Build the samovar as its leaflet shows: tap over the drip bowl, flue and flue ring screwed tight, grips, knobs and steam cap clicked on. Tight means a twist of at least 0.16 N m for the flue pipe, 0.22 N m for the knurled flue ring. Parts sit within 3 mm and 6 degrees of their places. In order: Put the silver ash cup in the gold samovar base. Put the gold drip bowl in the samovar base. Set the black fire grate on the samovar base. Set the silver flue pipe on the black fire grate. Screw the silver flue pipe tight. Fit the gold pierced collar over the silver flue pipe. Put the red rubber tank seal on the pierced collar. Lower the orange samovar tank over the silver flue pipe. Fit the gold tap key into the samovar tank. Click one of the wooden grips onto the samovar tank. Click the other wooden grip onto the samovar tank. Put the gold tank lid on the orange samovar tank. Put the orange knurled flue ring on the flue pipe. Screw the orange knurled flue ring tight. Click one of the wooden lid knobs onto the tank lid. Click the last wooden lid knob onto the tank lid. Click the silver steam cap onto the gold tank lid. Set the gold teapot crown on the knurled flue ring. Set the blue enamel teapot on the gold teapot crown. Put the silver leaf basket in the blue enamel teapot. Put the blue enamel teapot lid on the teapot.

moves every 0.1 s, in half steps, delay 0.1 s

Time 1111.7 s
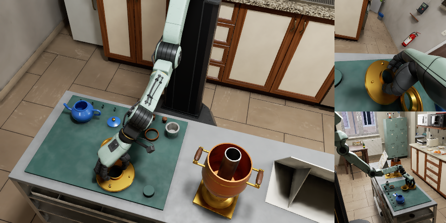C551 R460762392498600503413499450051t520520649i531591650m508590650r487548574e507704493

R503498493
R502494490r500501497
R502492490
R502490490r500501497
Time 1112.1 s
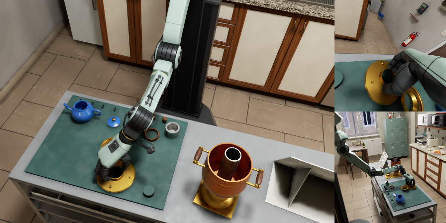C551 R460762391497600503413499450051t520520649i531590650m508589650r487550571e508703492

R501488492
R501488492
R501492492m500487496r500501499
R501492492
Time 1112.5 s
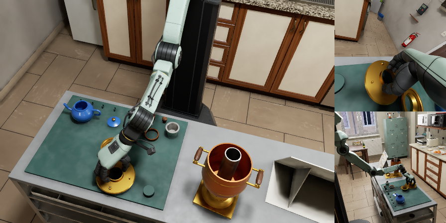C551 R460760388497600503413499450051t520520649i531590650m508589650r487551568e507701489

R501492492
R502492494
hold
R500496500
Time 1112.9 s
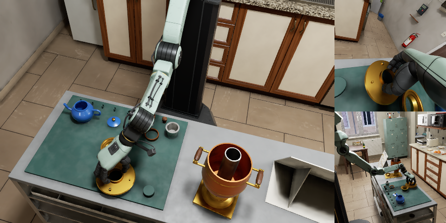C551 R461759387497600503413499450051t520520649i531590650m508589650r487551567e507700488

hold
hold
R502492501
R504488500
R508482497
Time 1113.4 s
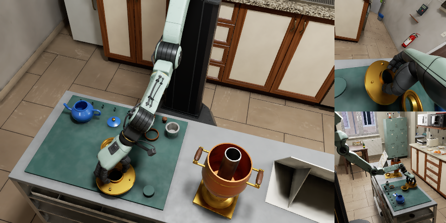C551 R461758387497600503413499450051t520520649i531590650m508589650r487551567e507700488

R508474495
R515464495
R522458498
R529452496500502500500
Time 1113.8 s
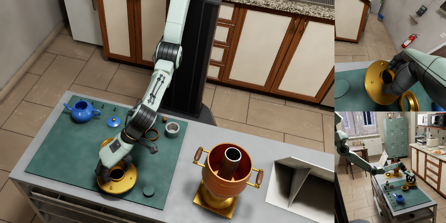C551 R463753386497600503413499450051t520520649i531590650m508589650r487551567e508700488

R537450493
R541448492500502500500
R543448495500502500500
R540450496500502500500
